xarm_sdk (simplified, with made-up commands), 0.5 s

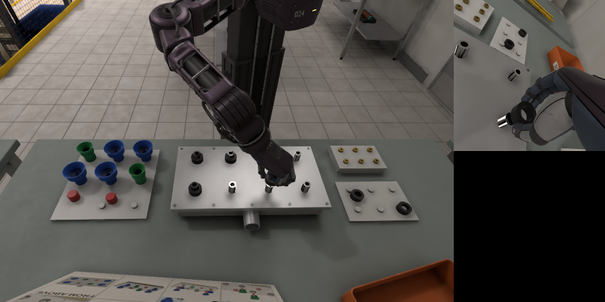R 478 -387 119, 0 0 -100, 77 64 0, 27, tips 13 19 104, 20 59 105, 5 59 105, -8 34 55, -18 33 50. Base. Camera 706 -670 583, -56 38 -74, 53 85 3
arm.set_servo_cartesian([478.0, -387.0, 118.8, 179.9, -0.2, 129.7])
arm.set_gripper_position(288)
arm.move_thumb(12.7, 19.4, 104.2)
arm.move_index(19.5, 59.4, 105.4)
arm.move_middle(4.8, 59.2, 105.3)
arm.move_ring(-8.0, 34.3, 55.2)
arm.move_little(-18.1, 32.7, 50.1)
base.move(0.0, 0.0, 0.0)

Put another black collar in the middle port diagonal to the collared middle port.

arm.set_servo_cartesian([473.8, -385.5, 85.2, 179.9, -0.2, 129.8])
arm.set_gripper_position(253)
arm.move_thumb(13.0, 21.5, 104.6)
arm.move_index(20.3, 57.4, 106.0)
arm.move_middle(5.8, 58.2, 105.3)
arm.move_ring(-8.0, 34.3, 55.3)
arm.move_little(-18.0, 32.7, 50.1)
base.move(0.0, -0.2, 0.0)
